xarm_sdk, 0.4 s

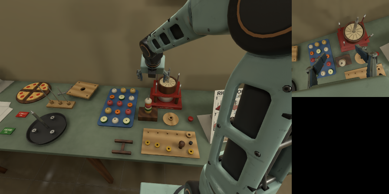R 556 144 268, 48 -1 -88, -3 -100 0, 110. Base. Head 4 46. Camera 1 141 706, 69 5 -72, 7 -100 0
arm.set_servo_cartesian([555.6, 144.0, 268.3, -179.9, -28.6, -1.9])
arm.set_gripper_position(678)
base.move(0.0, 0.0, 0.0)
head.move(4.1, 46.1)

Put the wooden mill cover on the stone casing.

arm.set_servo_cartesian([555.2, 144.0, 268.5, -179.9, -28.6, -1.9])
base.move(-41.1, 61.6, -0.2)
